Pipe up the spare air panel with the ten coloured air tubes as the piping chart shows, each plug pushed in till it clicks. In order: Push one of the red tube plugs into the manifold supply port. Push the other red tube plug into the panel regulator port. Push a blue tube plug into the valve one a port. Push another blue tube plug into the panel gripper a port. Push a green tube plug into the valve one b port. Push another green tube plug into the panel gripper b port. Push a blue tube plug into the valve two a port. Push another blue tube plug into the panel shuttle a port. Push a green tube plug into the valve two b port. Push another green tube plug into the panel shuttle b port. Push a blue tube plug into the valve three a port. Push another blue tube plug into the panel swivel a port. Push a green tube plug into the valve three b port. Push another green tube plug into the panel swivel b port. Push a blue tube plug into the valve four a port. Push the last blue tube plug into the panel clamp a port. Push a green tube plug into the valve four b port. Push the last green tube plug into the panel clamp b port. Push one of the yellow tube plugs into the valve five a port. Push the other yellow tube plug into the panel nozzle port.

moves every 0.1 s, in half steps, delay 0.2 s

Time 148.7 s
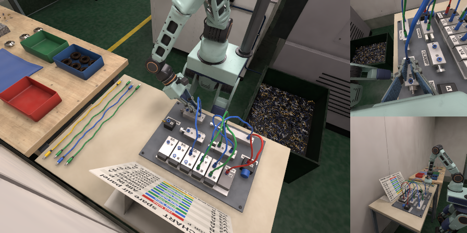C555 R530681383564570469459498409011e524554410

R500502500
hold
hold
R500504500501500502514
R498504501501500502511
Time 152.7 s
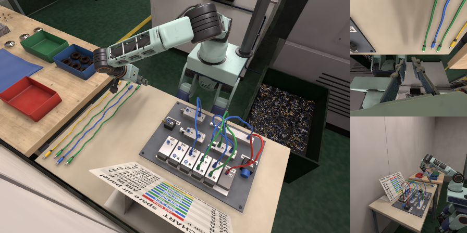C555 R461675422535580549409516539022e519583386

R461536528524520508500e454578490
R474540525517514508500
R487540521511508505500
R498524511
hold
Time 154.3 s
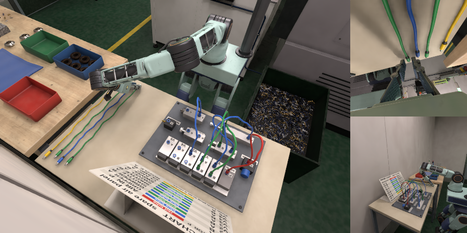C555 R454694433535571561413500549022e509604382

R499500498498500501478
R500500500
R500500500500500500500
hold
hold
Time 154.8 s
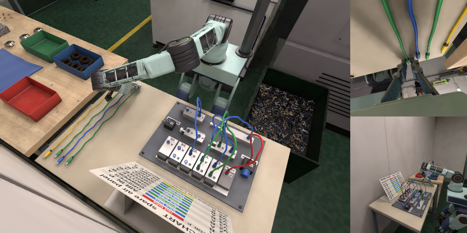C555 R454694433534572560413500549012e509603382

hold
hold
hold
R501472502497500499500e508480502
R499442503491500501500e514454507
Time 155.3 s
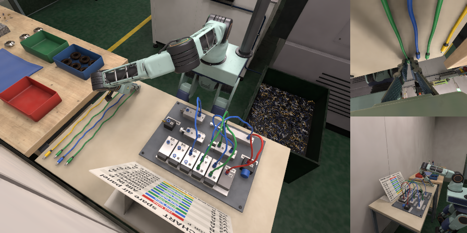C555 R453694433534572561413500549011e509603382

R502418506479498502500e516420520
R502406511471498500500e516396538
R499398510467498501500e516386552
R500400507465498502500e516396559
R497398499467496501500e518406563
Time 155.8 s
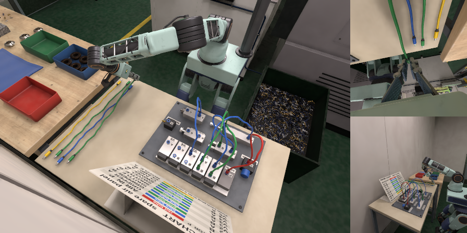C555 R454673434532583545412508546011e513581390

R494394494467494501500e516414566
R488400486467492501500e512428564
R485404478467492501500e510442561
R484402472468490500500e506452559
R482404469469490501500e501462555
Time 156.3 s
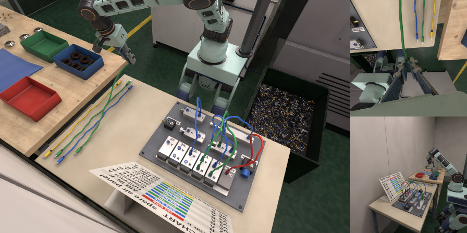C555 R451645431528594518409520536011e518559407

R479404466468490502500e493470551
R478406464467488501500
R477406465468488500500
R478412467469490501500
R481426472474492501500
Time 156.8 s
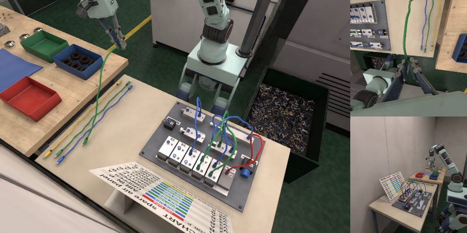C555 R445616421526596491405527518011e516551420

R485444478478492500500
R491470487
hold
hold
hold
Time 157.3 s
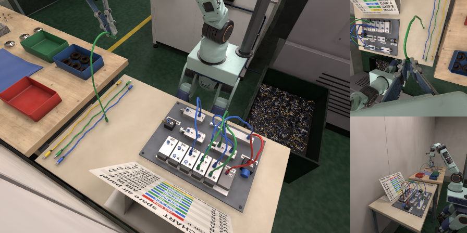C555 R443606417526595481405529510011e512551426

hold
hold
hold
R526512492494496502500e529486497
R554526483489490502500
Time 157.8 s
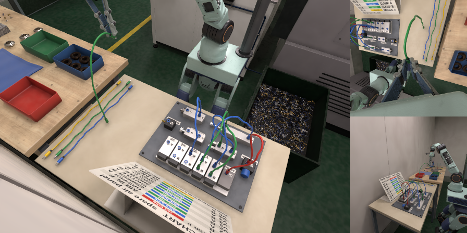C555 R443606417526595481405529510011e512551426

R578536476487486502500
R587542475485484503500
R592544472482482502500
R594542471482482502500
R590542468484482501500
